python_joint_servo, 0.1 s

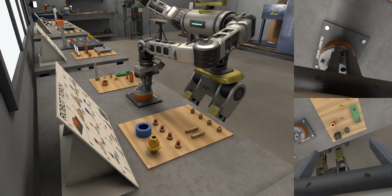R joints 135 60 -102 103 -62 111 -124, 368 -292 1141, 0 0 -100, -17 -99 0, 110. L joints 78 22 -87 98 79 -90 -7, 419 42 851, 0 0 -100, 99 14 0, 14. Torso joints 368. Base. Camera 814 836 1236, -40 -81 -44, -89 45 -2
right.servo_j([2.352, 1.044, -1.774, 1.793, -1.076, 1.945, -2.169])
right.gripper.move(0.110)
left.servo_j([1.362, 0.384, -1.520, 1.706, 1.374, -1.568, -0.119])
left.gripper.move(0.014)
torso.move(0.368)
base.move(0.000, 0.000, 0.000)

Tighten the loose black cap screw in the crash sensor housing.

right.servo_j([2.353, 1.043, -1.774, 1.790, -1.075, 1.948, -2.170])
left.servo_j([1.355, 0.383, -1.507, 1.717, 1.368, -1.583, 0.362])
torso.move(0.367)
